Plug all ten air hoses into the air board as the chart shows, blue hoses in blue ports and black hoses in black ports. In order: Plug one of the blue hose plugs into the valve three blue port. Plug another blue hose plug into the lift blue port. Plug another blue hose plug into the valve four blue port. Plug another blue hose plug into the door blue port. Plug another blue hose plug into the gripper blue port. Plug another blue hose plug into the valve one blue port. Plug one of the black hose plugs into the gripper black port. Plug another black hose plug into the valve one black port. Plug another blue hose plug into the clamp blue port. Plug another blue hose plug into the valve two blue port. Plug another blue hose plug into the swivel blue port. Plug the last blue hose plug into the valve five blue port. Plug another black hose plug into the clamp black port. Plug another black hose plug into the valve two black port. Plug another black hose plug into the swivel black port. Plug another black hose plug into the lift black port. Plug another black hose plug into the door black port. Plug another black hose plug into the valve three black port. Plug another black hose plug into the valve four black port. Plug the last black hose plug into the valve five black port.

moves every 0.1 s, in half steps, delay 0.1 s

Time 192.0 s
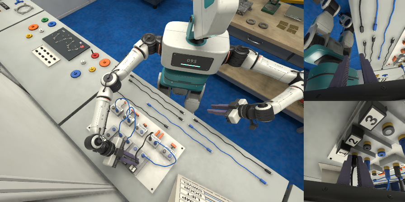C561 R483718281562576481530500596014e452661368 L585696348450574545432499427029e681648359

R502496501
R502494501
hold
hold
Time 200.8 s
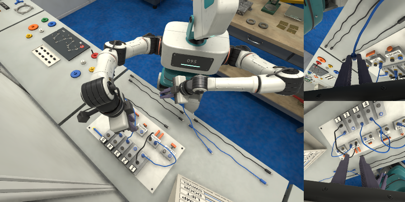C561 R485646305521598506475500597028e466613369 L518684363446580528514541410015e627613337

L528468474514470485500
L528472474514470485500
L527476476514470485500
L524480474513470486500
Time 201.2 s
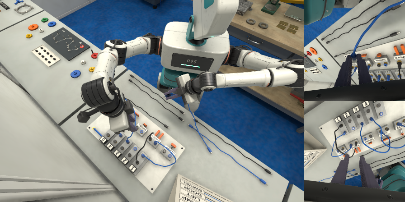C561 R485646305521598505475500597028e466613369 L524678357450583525539547421015e632608341

L522482468513470486500
L521486466513470486500
L519490469515470487500
L518494471515470487500
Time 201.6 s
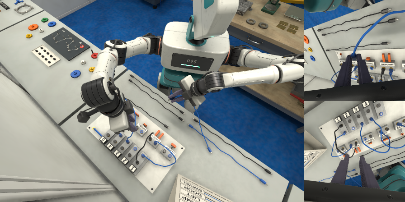C561 R485646305521598505475500597028e466613369 L529674350452585523560551438015e635606343

L519500469515470487500
L518502468515468487500
L514504467516468490500
L511506468516468490500
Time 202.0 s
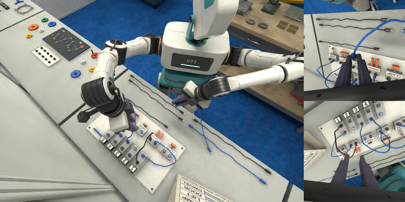C561 R485646305521598505475500597028e466613369 L533675343454586522577551462015e636605344

L511510468516470490500
L511514468515470492500
L509514467517468493500
L508514466517468493500
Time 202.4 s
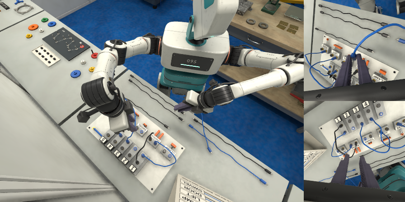C561 R485646305521598505475500597028e466613369 L535677337455586522586549484015e636605344

L506514465516470494500
L503514466515470496500
L503516466517468497500e495504496
L503520466518468495500
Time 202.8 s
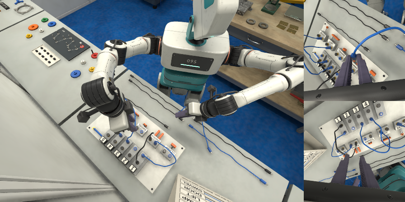C561 R485646305521598505475500597028e466613369 L536680329453585523588546512015e636607343

L500524467517470497500
L498526468516470499500
L498524468516468499500
L498522468516466499500
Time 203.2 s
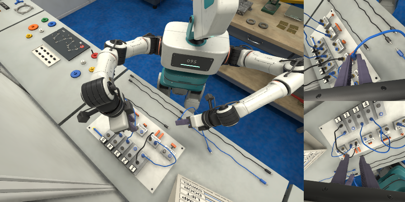C561 R485646305521598505475500597028e466613369 L536685322449583522583541538015e635609341

L499522466516468499500
L500522469518468500500
L498524468517468502500
L496526467515468501500e506526487
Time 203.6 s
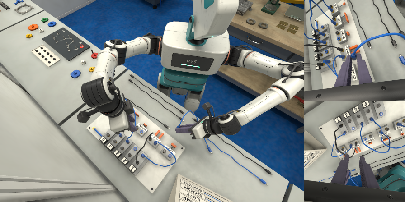C561 R485646305521598505475500597028e466613369 L536690315444580520570533563015e635612339

L496526467515468501500
L496526467516466503500
L496526467514466503500
L496528467515468501500e499520488
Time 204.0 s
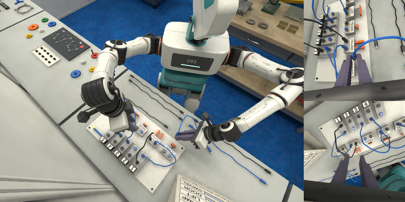C561 R485646305521598505475500597028e466613369 L535696308438577515551525582015e635617336

L493530468515468501500
L491530464514468503500e494522488
L490530466515468501500
L488530465514468498500
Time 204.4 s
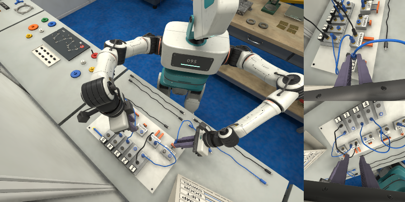C561 R485646305521598505475500597028e466613369 L534703300435575508529515595015e635621334

L483528463514470498500
L479528461512470497500e469520487
L482526464511476496500
L484522472508484497500
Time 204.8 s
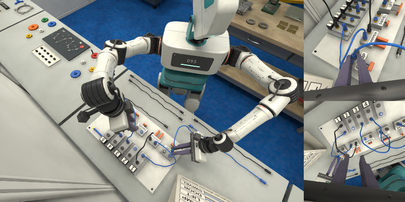C561 R485646305521598505475500597028e466613369 L530709292435576502507504600015e629625332

L492516485504490497500
L498512495501496498500
L501506498
hold
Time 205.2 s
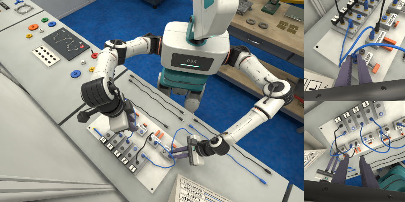C561 R485646305521598505475500597028e466613369 L528713289436577500501501600015e624627330

hold
hold
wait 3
L499502502
L501504503
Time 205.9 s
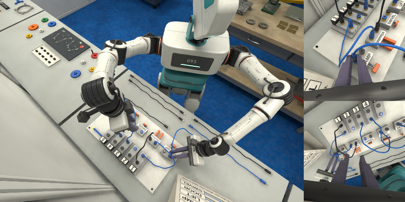C561 R485646305521598505475500597028e466613369 L528713289436577500501501600015e624627330

L501506503
L500508500
L500508500
L501504498
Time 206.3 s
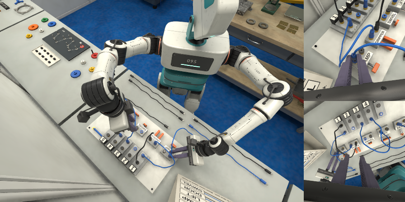C561 R485646305521598505475500597028e466613369 L528714289436577500501501600015e624628330

L501504498
L500506500
L500506500
L500504500
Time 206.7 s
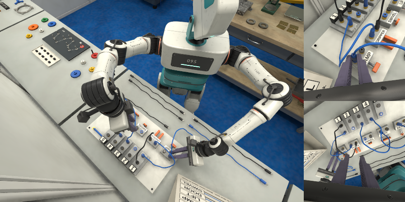C561 R485646305521598505475500597028e466613369 L528715289436577500501501600015e624629330

L501504498
L500506500
L500506500
L500508500
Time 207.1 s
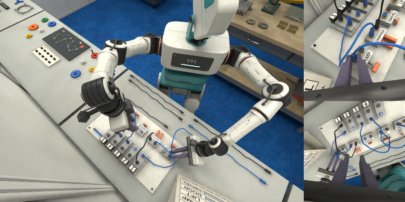C561 R485646305521598505475500597028e466613369 L528716289436577500501501600015e624629330

L501510498
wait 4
L500506500
L500508500
L500510500
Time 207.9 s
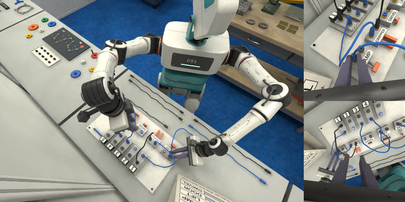C561 R485646305521598505475500597028e466613369 L528717289436577500501501600015e624630329

L500512500
L501514498
L501514498
L500516500
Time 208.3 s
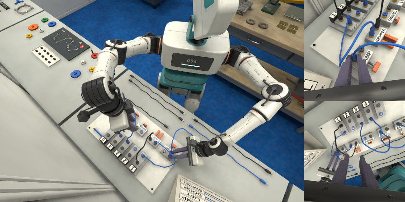C561 R485646305521598505475500597028e466613369 L528717289436577500501501600015e625631329

L500518500
L500518500
L500520500
L500522500
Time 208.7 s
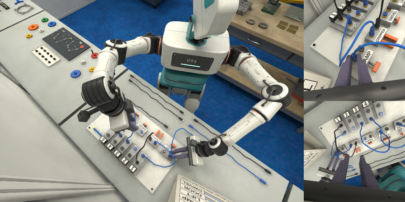C561 R485646305521598505475500597028e466613369 L528717289435576500501501600015e625631329

L500522500
L500520500
hold
L500520500502500496500
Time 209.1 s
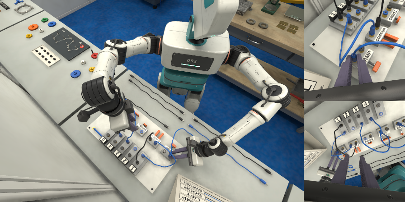C561 R485646306521598505475500597028e466613369 L528718289435576500501501600015e625632329

hold
hold
L500512500
L499504502
L500498500
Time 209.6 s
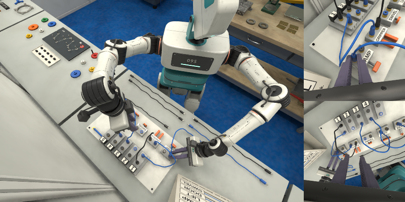C561 R485646305521598505475500597028e466613369 L528718289436577500501500600015e624631329

L498492499
hold
hold
L500500500
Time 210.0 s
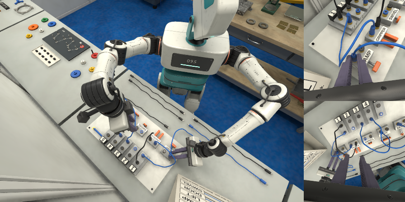C561 R485646305521598506475500597028e466613369 L528718289437578501501500600015e623630329

hold
L502500501500500500500
hold
L500500500500500500500
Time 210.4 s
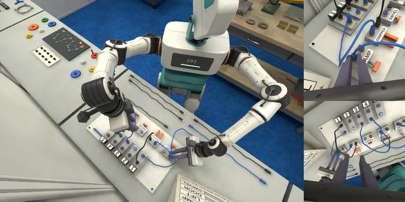C561 R485646305521598505475500597028e466613369 L528718289437578501501500600015e624630329

hold
hold
hold
L500500500500500500514
L500500500500500500512
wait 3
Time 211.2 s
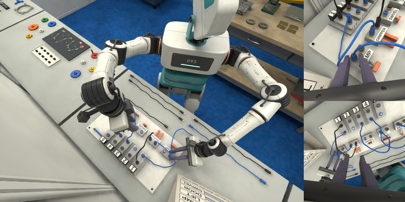C561 R485646305521598505475500597028e466613369 L528718289437578500501500600027e623630329

hold
hold
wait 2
L505490498
L513476500499500502500e522494504
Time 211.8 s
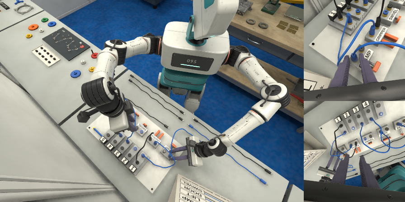C561 R485646305521598505475500597028e466613369 L528718289437578501501500600027e624630329

L524464501
L535456501
L541454502498504499500
L545456504496510500504
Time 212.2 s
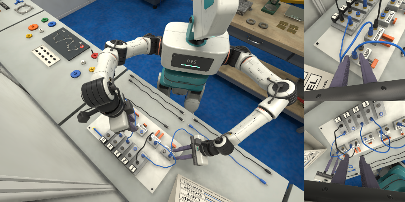C561 R485646305521598505475500597028e467613369 L533711289436577500501501600027e630627331

L551464505491518500500
L555470502485526499500
L556476505482530500497
R500500500500498500500 L555478506481532502500
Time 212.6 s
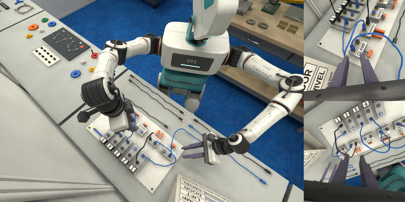C561 R485646305521598505475500597028e467613369 L545703290437577502514509599031e640624335

R506498501498496499500 L553480510479532501500
R514498503495492497500 L553482515479532501500
R525502503490486497500 L553484519481532502500
R535504501487480496500 L552486521481532502500
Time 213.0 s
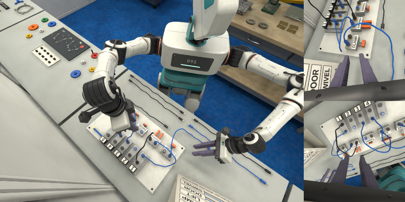C561 R486646305522597504472502596028e465613370 L557698292437577505537524590028e651625339

R546508502482476496500 L551486518481532502500
R553510501480472495500 L551486518481532502500
R555512500480472495500 L550486520481532502500
R558516499482472496500 L549486522481532502500
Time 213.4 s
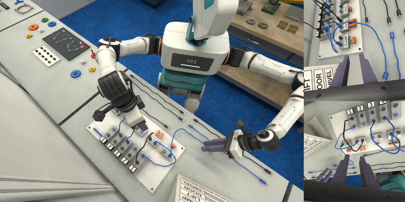C561 R496648306524597496455515588028e459614374 L568695296437577509557537574028e661627344

R561516498481472498500 L550490526482532505500
R563518497479472497500 L550494529482532505500
R563522497479472497500 L550494529480532504500
R563526497480472499500 L548492530482532505500
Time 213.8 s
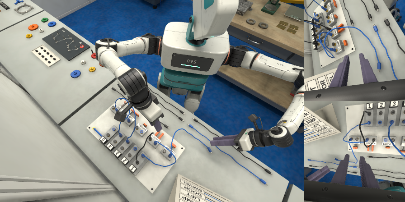C561 R510651305528595487438528573028e456616374 L580692302437577513571549551028e669630350

R563530497479472501500 L548494534482532505500
R565534498478474500500 L548496534481532506500
R568534497478474500500 L549496537481532506500
R569534496479474501500e508508488 L550496540482532505500
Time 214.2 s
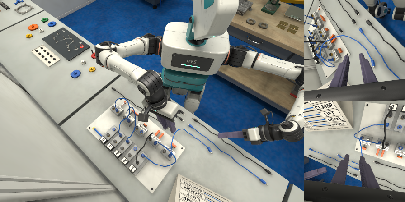C561 R524658305531593478424538553028e455619373 L590691309438577517578558525028e678635357

R570538494479474503500 L551496542482532505500
R569540496477474502500 L550498544483532507500
R566544497476474504500 L548498543483532507500
R562546497478474505500 L548498543483532507500
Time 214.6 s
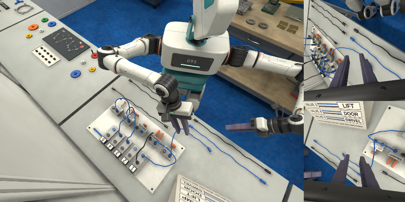C561 R541668304535588468414544527028e459622369 L603690319439576521577564493028e686641369

R560548496478476505500 L545500544483530507500
R562550497477476507500 L539504539486526506500
R564550496477476507500 L528502529489520504500
R563552493476476508500 L518500518495512502500
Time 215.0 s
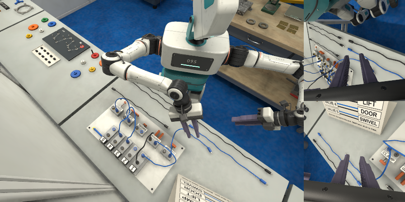C561 R553677303537584461409542505028e462625365 L611690328439576524570565471028e690645376

R561554494474478507500 L507500508499506502500
R558554495474478507500e536512477
R554554495476478508500
R553556497475478510500 L500500500
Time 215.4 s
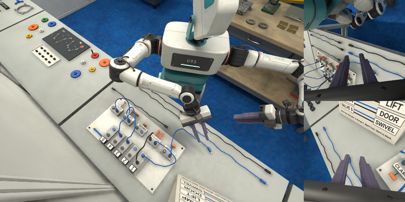C561 R569691302540578452408534478028e472629358 L614690330440575525567566465028e691646378

R550560498475478510500
R546560496474480512500
R541560493476480513500
R540558495476480513500e541534484
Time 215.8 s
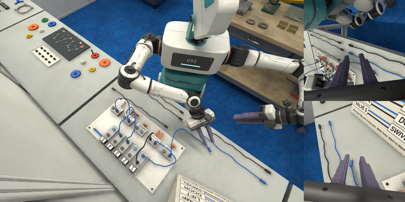C561 R578702301541572445411521461028e479635355 L614690330440575526567565466028e691646378

R534558494477482511500
R527558495478486509500
R519552498483490507500e524540492
R512542499490492506500
